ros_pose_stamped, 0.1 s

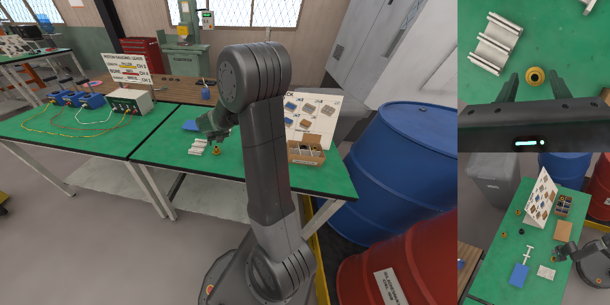R 370 494 79, 22 35 -91, 85 -53 0, 53. Base. Camera -103 52 602, 59 44 -68, 60 -80 0
pose: {position: {x: 0.3700, y: 0.4944, z: 0.0792}, orientation: {x: -0.855, y: -0.473, z: -0.187, w: 0.101}}
gripper: {position: 0.0525}
base: {forward: 0.0000, left: 0.0000, turn_left: 0.000}

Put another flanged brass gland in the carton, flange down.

pose: {position: {x: 0.3687, y: 0.4961, z: 0.0768}, orientation: {x: -0.854, y: -0.474, z: -0.187, w: 0.103}}
